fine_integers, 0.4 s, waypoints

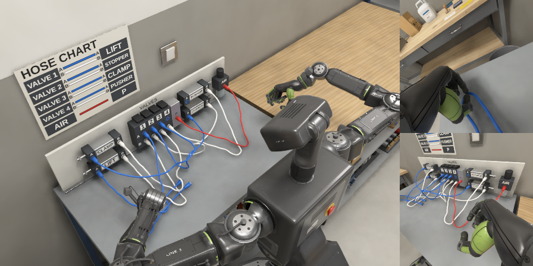R 363 -338 183, -17 65 -74, 97 26 0, 15, tips 17 26 107, 17 68 108, 6 44 74, -10 41 66, -22 39 60. L 344 415 20, 10 2 -99, 18 -98 0, 0, tips 17 -36 107, 19 -52 108, 7 -43 68, -10 -41 60, -21 -40 55. Base. Camera -284 616 1147, 55 -46 -70, -67 -74 -4
36258,-33831,18250,-15197,-19789,-5916,1484,1735,2596,10650,1710,6782,10785,633,4379,7383,-988,4052,6609,-2161,3878,5989,34375,41546,1951,-31121,-2792,-1608,0,1733,-3569,10666,1897,-5231,10826,653,-4329,6752,-973,-4092,6047,-2123,-4022,5460,0,0,0

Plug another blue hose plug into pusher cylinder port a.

36180,-33774,18296,-15196,-19785,-5915,1478,1711,2565,10670,1650,6795,10774,632,4385,7398,-991,3990,6559,-2143,3878,5975,32390,56059,3926,-31339,-610,-1633,0,1829,-3922,10508,2001,-4942,10691,649,-4334,6748,-983,-4107,6042,-2088,-4030,5460,11,-3,-2
